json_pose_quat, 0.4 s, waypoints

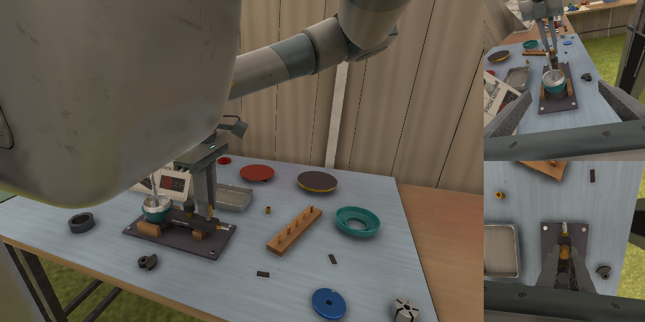R 309 38 93, -1 0 -100, -100 9 1, 20. L 272 307 129, 0 -91 -41, -100 0 0, 128. Base. Camera -105 -228 431, 83 36 -42, 38 -92 -2
{"right": {"position": [0.309, 0.038, 0.093], "rotation": [0.001, 0.676, -0.737, -0.003], "gripper": 0.020}, "left": {"position": [0.272, 0.307, 0.129], "rotation": [0.385, 0.592, -0.593, 0.386], "gripper": 0.128}, "base": [0.000, 0.000, 0.000]}

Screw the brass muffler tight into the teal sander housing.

{"right": {"position": [0.310, 0.038, 0.089], "rotation": [0.002, 0.676, -0.737, 0.001], "gripper": 0.015}}
